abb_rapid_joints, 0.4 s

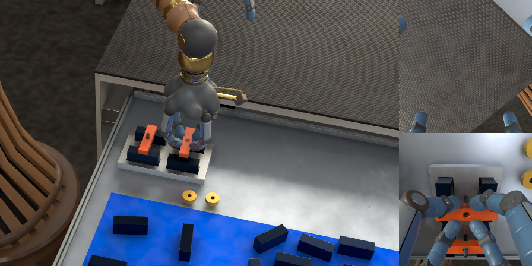R joints -49 79 96 91 101 84 -96, 735 -185 81, 0 0 -100, -59 -80 0, 29, tips 0 -24 178, 23 -2 178, -2 25 178, -25 2 178. L joints 33 113 -104 102 -69 73 -26, 671 94 276, 0 0 -100, 0 -100 0, 195, tips 0 110 179, 110 0 179, 0 -110 179, -110 0 179. Torso joints 427. Camera 1051 -1281 1147, -19 71 -68, 94 33 8
T_ROB_R: MoveAbsJ [-49.0,79.2,95.9,90.7,101.3,84.0,-96.4], vmax, fine, tool0;
T_ROB_R: g_MoveTo 28.9;
T_ROB_R: Set_thumb [0.0,-23.9,178.4];
T_ROB_R: Set_index [23.1,-1.7,177.6];
T_ROB_R: Set_middle [-2.1,24.5,177.7];
T_ROB_R: Set_ring [-24.6,2.4,178.1];
T_ROB_L: MoveAbsJ [32.7,113.2,-103.8,102.2,-69.5,72.7,-26.5], vmax, fine, tool0;
T_ROB_L: g_MoveTo 195.4;
T_ROB_L: Set_thumb [0.0,109.8,178.8];
T_ROB_L: Set_index [109.8,0.0,178.8];
T_ROB_L: Set_middle [0.0,-109.8,178.8];
T_ROB_L: Set_ring [-109.8,0.0,178.8];
Set_torso [426.7];

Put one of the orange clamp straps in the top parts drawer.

T_ROB_R: MoveAbsJ [-49.1,79.9,95.3,91.2,100.5,84.7,-96.6], vmax, fine, tool0;
T_ROB_R: g_MoveTo 13.4;
T_ROB_R: Set_thumb [0.0,-14.7,173.9];
T_ROB_R: Set_index [12.1,5.1,171.7];
T_ROB_R: Set_middle [4.9,13.5,172.7];
T_ROB_R: Set_ring [-11.6,-7.6,171.1];
